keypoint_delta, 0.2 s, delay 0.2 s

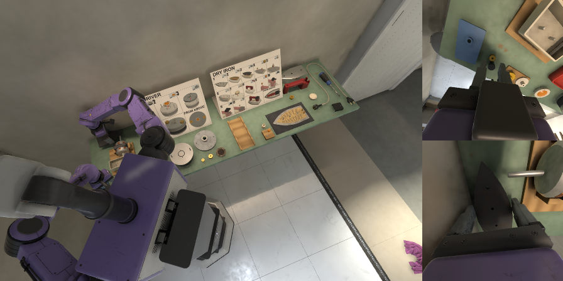R -718 1058 555, -1 100 2, 47 2 -88, 80. L -628 1040 257, 0 100 0, 73 0 68, 28. Base. Camera 1108, -8 90 43, 100 9 0

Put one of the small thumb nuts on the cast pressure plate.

R500498500505500490496500508 L499546502500501500500501500 B500500500
